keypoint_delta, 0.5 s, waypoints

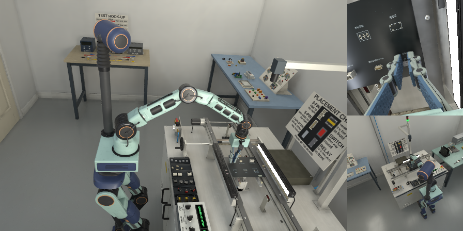R 442 937 1049, -1 100 4, -100 0 -10, 12. Base. Camera 1066, 5 53 85, 100 -9 0

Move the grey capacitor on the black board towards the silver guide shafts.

R497502497495500499504500500 B500500500
